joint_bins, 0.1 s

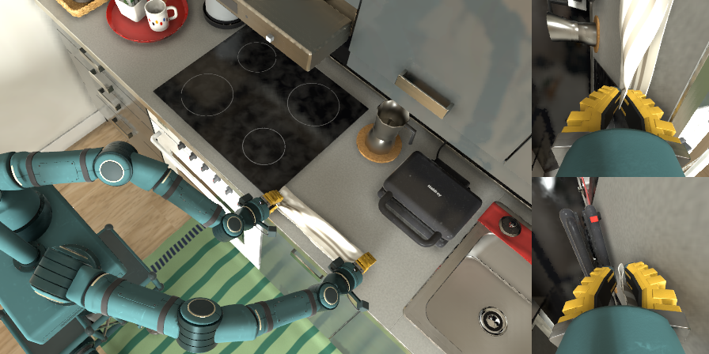R joints -113 -60 -138 59 47 16 159, 670 -674 936, 92 -10 -37, -37 4 -93, 14. L joints -40 90 23 54 57 -62 22, 627 -358 934, 92 -6 -38, -37 2 -93, 0. Torso joints 99. Camera 170 -710 2226, 34 30 -89, 71 -71 3

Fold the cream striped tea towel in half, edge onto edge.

128 128 128 128 128 128 128 35 128 127 128 130 128 126 130 0 128
